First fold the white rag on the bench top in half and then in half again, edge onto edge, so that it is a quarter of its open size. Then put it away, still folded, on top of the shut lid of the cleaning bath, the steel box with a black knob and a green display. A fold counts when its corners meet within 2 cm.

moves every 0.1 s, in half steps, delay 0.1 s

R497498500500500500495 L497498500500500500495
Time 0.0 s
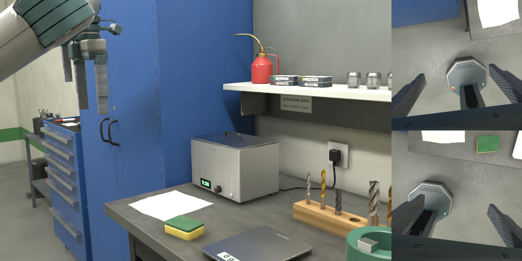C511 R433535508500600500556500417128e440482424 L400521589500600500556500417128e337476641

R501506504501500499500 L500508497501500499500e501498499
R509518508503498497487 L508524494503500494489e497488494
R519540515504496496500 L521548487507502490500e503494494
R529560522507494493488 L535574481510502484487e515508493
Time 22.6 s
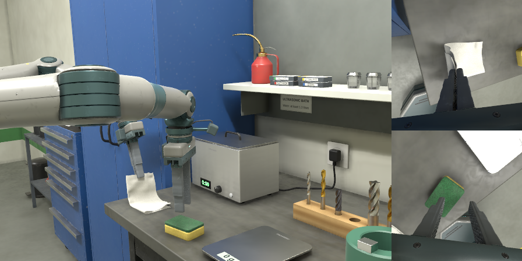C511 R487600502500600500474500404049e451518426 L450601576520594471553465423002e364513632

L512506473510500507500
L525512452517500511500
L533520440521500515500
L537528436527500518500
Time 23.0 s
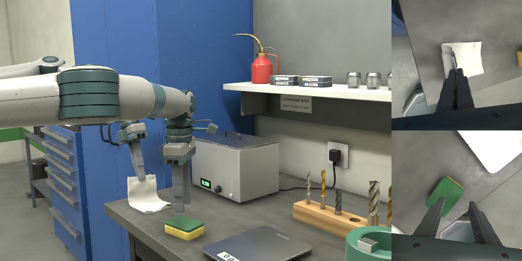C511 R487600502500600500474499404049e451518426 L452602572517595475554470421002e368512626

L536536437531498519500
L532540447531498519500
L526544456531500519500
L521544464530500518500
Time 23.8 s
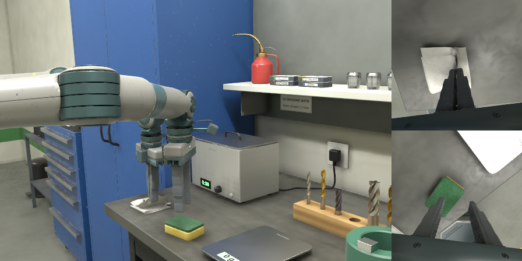C511 R487600502500600500474499404049e451518426 L463615557496600505556507418002e388523584

Le505554455
hold
L494496503503500500503
L496476499
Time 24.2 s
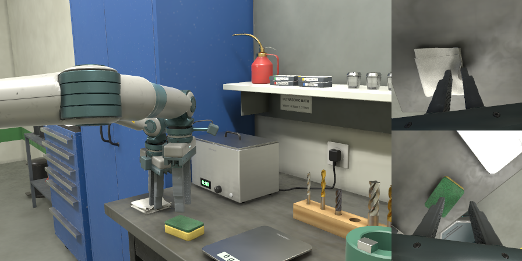C511 R487600502500600500474500404049e451517426 L464618555492599511556513418019e390533576

L494456497501500499505
L479444507500502497500
L458442520499504496505
L434452536499508493500
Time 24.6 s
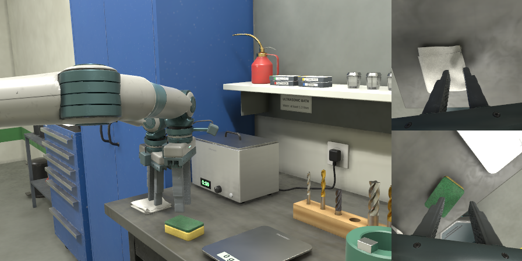C511 R487600502500600500474500404049e451517426 L463613555493599512556514418027e390529577

L417460548496510490500
R494498506501502499500 L402468555496510490505
R487498516501506499500 L389470562494512489500
R475500531501514499500 L379470564494512489506
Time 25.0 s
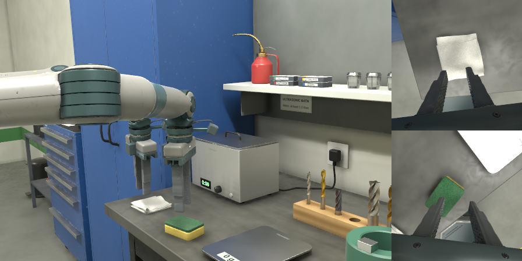C511 R487600502500600500473500404049e451517426 L452607562498599511553510416037e384519600

R461502554501524499500 L375468568496512487500
R449504576501532499500 L374468569496512487504
R439506591503540497500 L378472568494512489500
R435506598503544497500e519498575 L388474561496512490500
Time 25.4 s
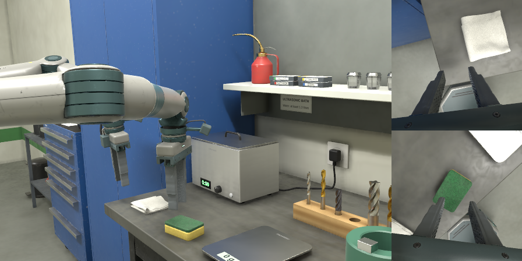C511 R483600509500600501463501407049e452517430 L434602572507599509547505412047e370511623

R430508600503546497500e518494579 L407480549496510493500
R429508601504546499500e517492586 L433484535
R429506604504546499500e515498593 L459490522499504499500
R430506603504544499500e512500593 L479494510500502500503
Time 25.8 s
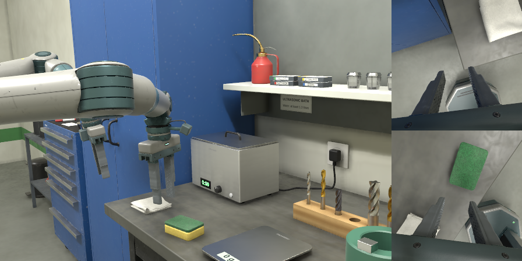C511 R472602525502600501441502419049e455516442 L419599581513599506542500409047e357507638

R433508597504542499500
R440506587504538499500
R453504568503530500500
R464502549501522499500
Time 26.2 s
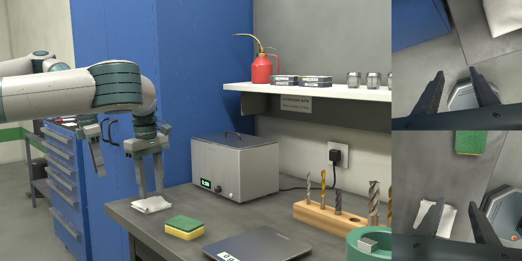C511 R462604541504600502424504435049e457516456 L417598582513599506542500409050e355507640

R478500529
R487500513501506499500
hold
R497498500
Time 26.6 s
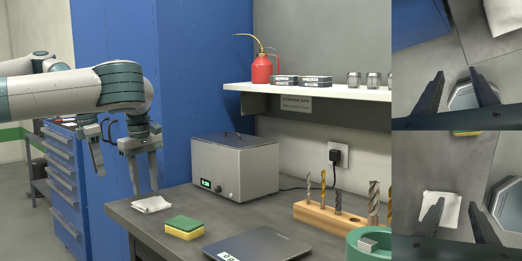C511 R458604547504600502418505443049e457517463 L416598582513599506542500409050e355507640

hold
hold
R492504509
R483512520
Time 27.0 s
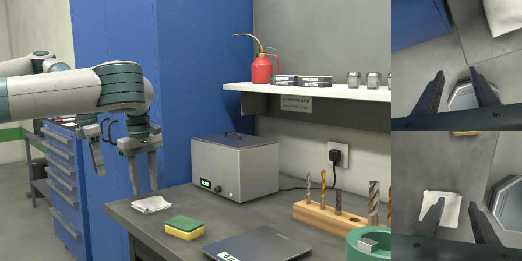C511 R458604547505600503418505443049e457517462 L416598582513599506542500409050e355507640

R472526537500498500500
R462538550
R464550549500496500500
R472558534500498500500
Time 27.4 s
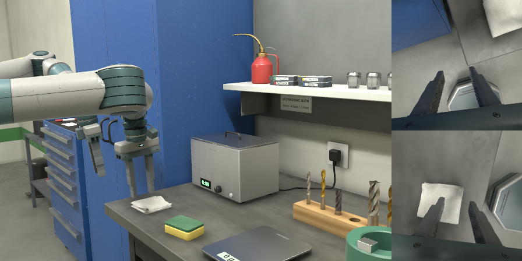C511 R454608553504600503418505443049e457519468 L416598582513599506542500409050e355507640

R483556517e499532530
R492548506e500528517
R496538501e500520511
R497536500500500500491
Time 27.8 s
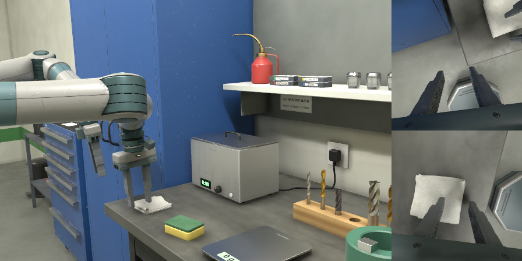C511 R452617556504600503419505442049e457524473 L417598582513599506542500409050e355506640

R500526503
R503514506500500500488
R507506507
R510506507500500500490
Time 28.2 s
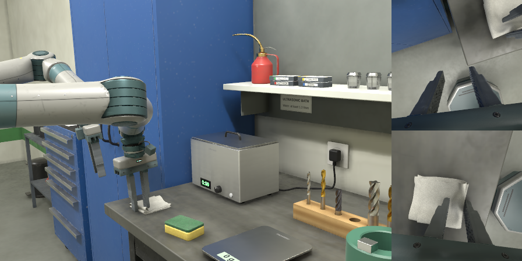C511 R452621557504600503419505442029e457526475 L416598582513599506542500409050e355507640

R511506508
R511506508500500500490 L500500500
R511506508
R511506508500500500495
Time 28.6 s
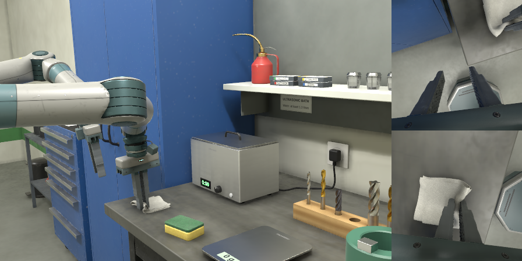C511 R454621558505600503419505442010e457526476 L416598582513599506542500409050e355507640

R511508508500500500495
R513508507
R511508506
hold
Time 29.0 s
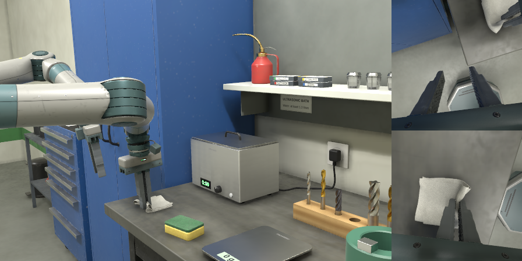C511 R456621560504600503419505442008e457526477 L416598582513599506542500409050e355507640

hold
hold
hold
R501492501501500496500
R504474501506500491500
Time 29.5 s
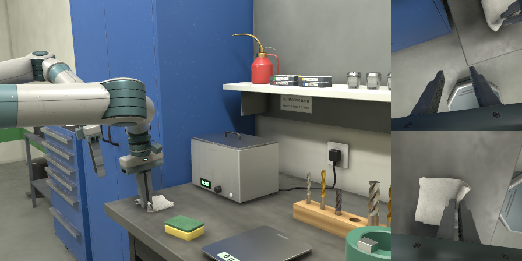C511 R456621560504600503419505442008e457527477 L416598582513599506542500409050e355507640

R507448504510500484500
R507424507515500479500
R507410507518500476500
R507410507518500476500
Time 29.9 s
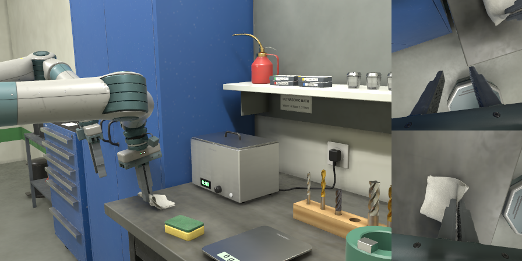C511 R458611561515598510420518443004e457521473 L417598582513599506542500409050e355507640

R507422507515500479490e498458482
R507438507511500483500
R504460504
hold
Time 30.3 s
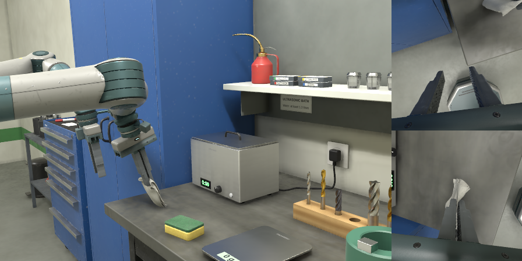C511 R459601562524596517422529445004e457516470 L416598582513599506542500409050e355507640

hold
hold
R497498500
hold
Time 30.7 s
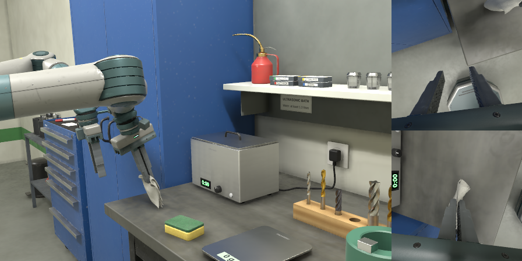C511 R460600562525595517422530445004e457514469 L417598582513599506542500409050e355507640

hold
hold
hold
hold
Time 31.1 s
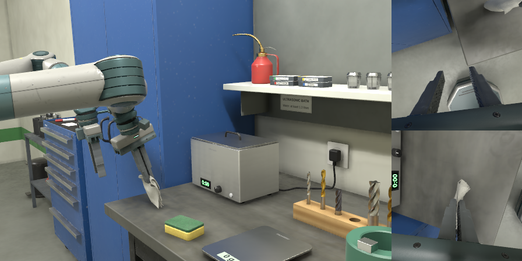C511 R460600562525595517422530445004e457514469 L417598582513599506542500409050e355507640

hold
hold
R497494500501500499500
R503476500504500496500
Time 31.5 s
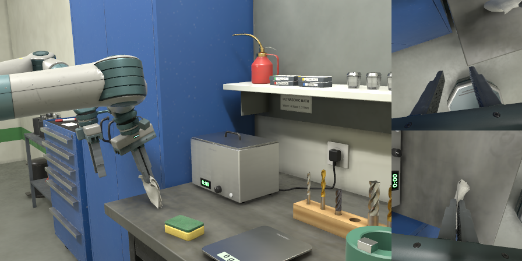C511 R460600562525595517422530445004e457514469 L417598582513599506542500409050e355507640

R510452501506500491500
R517418503510500487500
R524390504513502481500
R530368504515502479500e491440469
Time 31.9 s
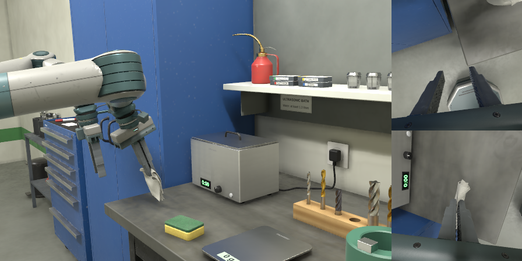C511 R462589563531593522424538446004e456510466 L417598582513599506542500409050e355507640

R535358504517502474500e488434469
R548354508518502473500e487438468
R564362509518502473500e488450466
R586380509515502479500e490464473
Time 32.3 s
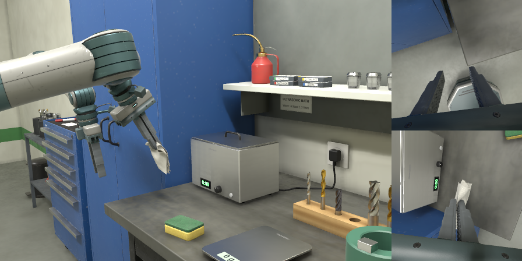C511 R468570564542586529429551451004e455501462 L416598582513599506542500409050e355507640

R608400510510502484500
R625424510507502490500
R636444513506502491500
R642458513506500491500
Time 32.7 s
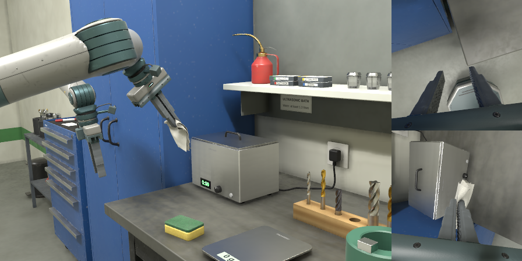C511 R486554565549581533433559454004e454496458 L417598582513599506542500409050e355507640

R643464514506500491500
R643468514e503512534
R643470517504500493500e503512548
R636480524504502493500
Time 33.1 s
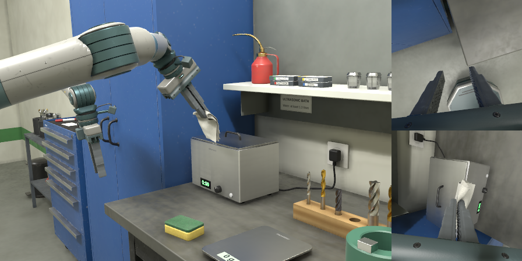C511 R509549567551579535435562456004e454498460 L417598582513599506542500409050e355507640

R626492537
R614510547
R598526554501500496500
R568548544
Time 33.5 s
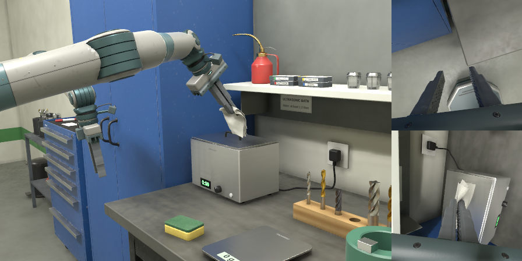C511 R530548573552578535435563457004e454501471 L417598582513599506542500409050e355507640

R536564526
R504572507
R483572492
R470562482
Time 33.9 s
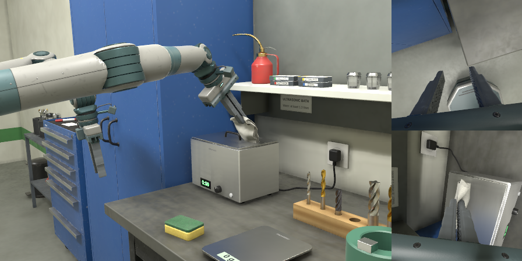C511 R536558577553577536436564457004e455507480 L417598582513599506542500409050e355507640

R464556479
R466548478
R466542481
R474528486
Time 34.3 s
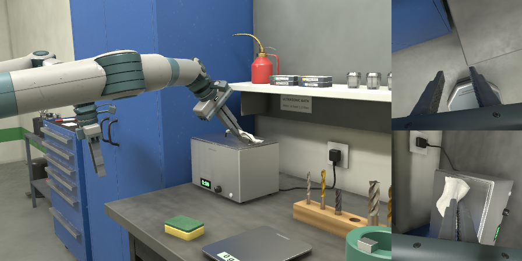C511 R532567574554576536437564457004e456511474 L417598582513599506542500409050e355507640

hold
hold
hold
hold
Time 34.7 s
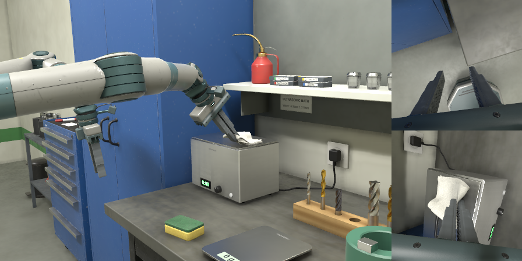C511 R530570573553577536436564457004e457512471 L417598582513599506542500409050e355507640

hold
R501492501500500500516
R504486504500500500518
R491480497
R476476488500500500503
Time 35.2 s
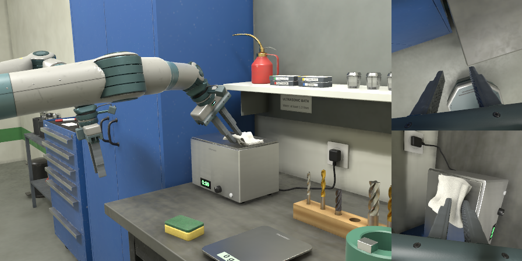C511 R530569573553577536436564457022e456512472 L417598582513599506542500409050e355507640

R460474475e500480469
R449470467500500500509e500476460
R439466460e497472446
R429464453500500500512
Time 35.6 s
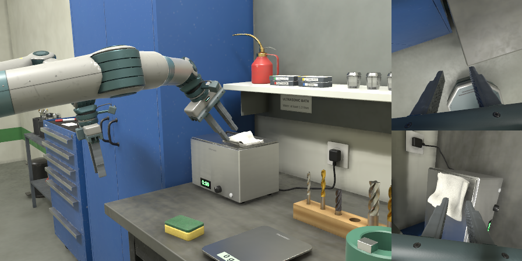C511 R525566569553577536436564457034e456509467 L417598582513599506542500409050e355507640

R416460446
R407458440500500500510
R407456440
R413458443499500501504
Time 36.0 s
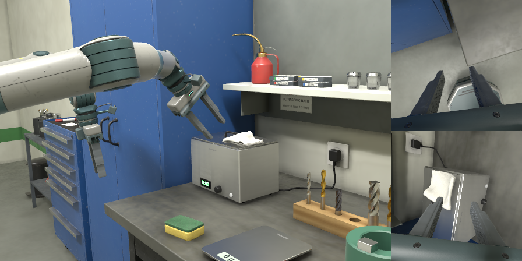C511 R510559559554576536437565458056e455504451 L417598582513599506542500409050e355507640

R427466454
R444474465
R464484479
hold
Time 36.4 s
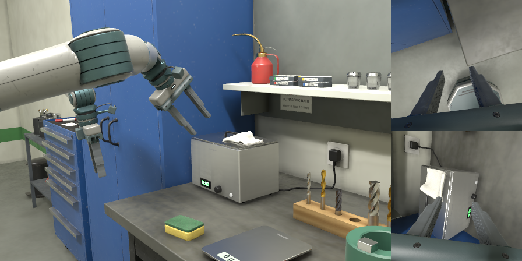C511 R500554553553576536437564457060e453501444 L417598582513599506542500409050e355507640

hold
hold
hold
hold
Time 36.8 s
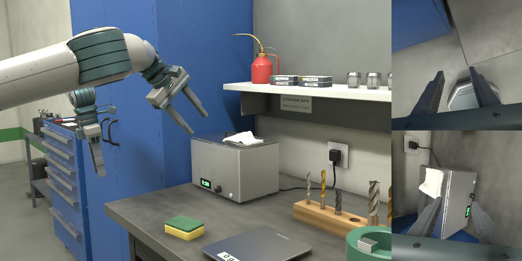C511 R500554552553577536436564457060e453501444 L417598582513599506542500409050e355507640

hold
hold
hold
hold
